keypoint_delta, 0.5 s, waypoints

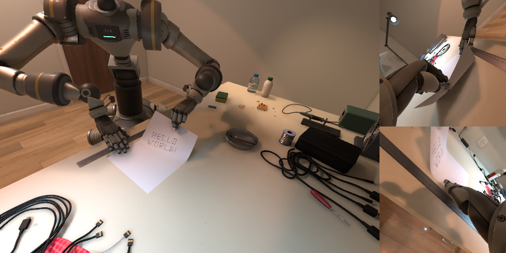R -270 466 549, -6 100 4, 77 7 -64, 25, tips 46 87 62, 22 121 81, 4 129 85, -15 122 82, -34 103 71. L -26 381 564, -18 96 -21, 62 27 74, 0, tips 12 -34 106, 21 -41 105, 5 -41 107, -8 -34 52, -18 -34 47. Camera 1202, 4 56 83, 100 -7 0

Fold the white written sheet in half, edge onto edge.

R500506499507499496483499516t500500500i500500500m500485513r500500500l500500500 L430466414552503563551516561t500491497i498505498m499505497r500500500l500500500
